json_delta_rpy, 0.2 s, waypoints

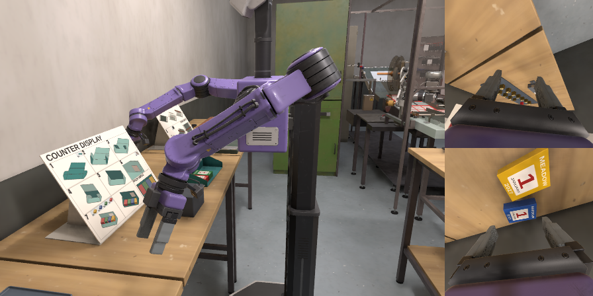R 709 -134 963, 45 -9 -89, 20 98 1, 94. L 281 594 993, 33 33 -89, -70 71 0, 70. Base. Camera 12 1158 1374, 16 -95 -27, -99 -16 -3

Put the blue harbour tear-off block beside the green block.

{"right": {"position": {"x": 7.9, "y": 2.1, "z": -13.1}}, "left": {"position": {"x": 0.0, "y": 0.0, "z": -0.1}}}
